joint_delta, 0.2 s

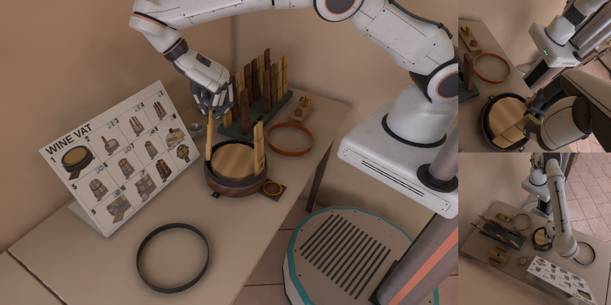R joints -43 53 52 -55 145 126, 492 395 1018, 1 2 -100, -77 -64 -2, 5, tips 22 52 176, 34 78 178, 11 77 178, -14 61 79, -31 59 72. Torso joints 573. Camera -69 865 1533, 53 -51 -68, -69 -72 0

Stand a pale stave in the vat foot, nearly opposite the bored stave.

R500501504508489509495t504535486i496484494m497481490r499500500l501500500
